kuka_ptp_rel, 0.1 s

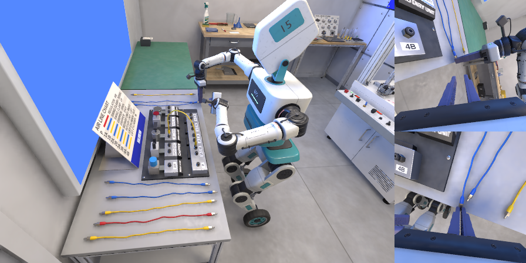R joints 101 80 -104 112 -81 86 20, 370 -374 30, -7 12 -99, 17 -98 -13, 4. L joints 76 8 -91 109 -124 33 107, 319 -257 95, 3 -87 -49, -9 -49 87, 24. Torso joints 270. Base. Camera 587 862 816, -13 -75 -65, -99 12 6

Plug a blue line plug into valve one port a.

R: PTP_REL {A1 -0.72, A2 -0.80, A3 0.10, A4 -4.59, A5 4.51, A6 1.06, A7 -8.53}
R: GRIP(0.2)
L: PTP_REL {A1 0.20, A2 -1.28, A3 -0.57, A4 -1.43, A5 -0.29, A6 -0.58, A7 0.39}
SET_torso({t1 -1.6})
